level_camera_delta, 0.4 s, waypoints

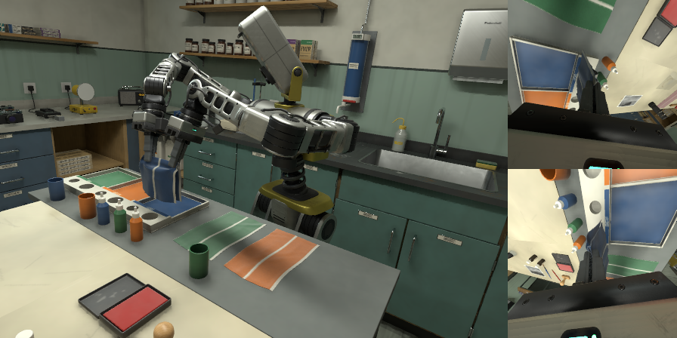R -283 278 888, 0 93 -38, 44 34 83, 2. L -202 276 846, -31 93 -22, -43 -34 -84, 2. Base. Camera 466, 2 31 95, 100 -7 0

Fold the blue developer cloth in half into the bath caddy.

R500500500500500500498 L501500499500500500498 B500500435
